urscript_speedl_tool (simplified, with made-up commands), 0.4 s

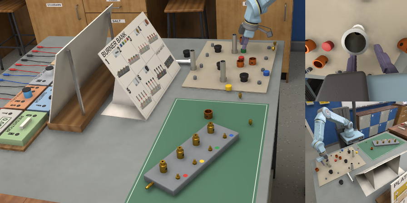R 327 818 1755, -28 96 1, 4 0 100, 40. Base. Camera 860, -6 52 85, 99 11 0

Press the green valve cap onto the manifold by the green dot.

speedl(in_tool([0.003, 0.000, 0.002, 0.00, 0.02, 0.00]), a=5)
rq_move(113)
set_base([0.000, 0.000, 0.000])
